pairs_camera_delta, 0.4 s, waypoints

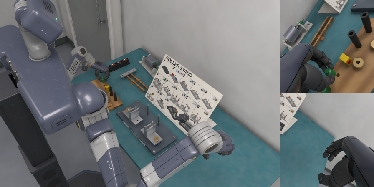R 251 205 867, 0 70 72, 79 -43 43, 37, tips 15 21 124, 24 73 125, 6 73 125, -10 41 66, -22 39 59. L -236 -90 1577, 0 70 71, -99 9 -9, 9, tips 15 -33 124, 24 -57 125, 6 -58 125, -10 -42 56, -22 -42 51. Base. Camera 1130, 0 -70 -71

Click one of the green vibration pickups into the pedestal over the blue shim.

R: position x=+0 y=+0 z=+0 grip=+1 thumb thumb_x=+0 thumb_y=+0 thumb_z=+0 index index_x=+0 index_y=+0 index_z=+0 middle middle_x=+1 middle_y=-1 middle_z=+0 ring ring_x=+0 ring_y=+0 ring_z=+0 little little_x=+0 little_y=+0 little_z=+0 | L: position x=+108 y=+0 z=-86 rotation rx=-0.1 ry=-7.0 rz=-7.2 grip=-9 thumb thumb_x=+2 thumb_y=-20 thumb_z=-7 index index_x=-2 index_y=+10 index_z=-4 middle middle_x=+0 middle_y=+9 middle_z=-4 ring ring_x=+0 ring_y=+0 ring_z=+0 little little_x=+0 little_y=+0 little_z=+0
